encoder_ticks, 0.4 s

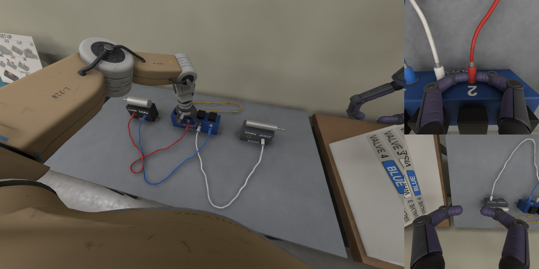R joints 147 29 -131 98 -76 45 57, 378 -298 329, 1 0 -100, 0 100 0, 30, tips 0 -24 130, 0 23 130. L joints 91 6 -119 54 -66 17 52, 481 191 34, -1 0 -100, -1 100 0, 7, tips 0 13 129, 0 -11 130. Torso joints 562. Base. Head 14 54. Camera 83 17 562, 57 15 -81, 25 -97 0
3721,2378,557,3165,1180,2561,2697,30,0,-24,130,0,23,130,3087,2119,693,2664,1292,2246,2640,7,0,13,129,0,-11,130,562,0,0,2048,2211,2663

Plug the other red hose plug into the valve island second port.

3725,2381,560,3172,1180,2560,2701,30,0,-24,130,0,23,130,3092,2149,715,2729,1289,2208,2670,0,0,-3,120,0,14,112,562,0,0,2048,2211,2663
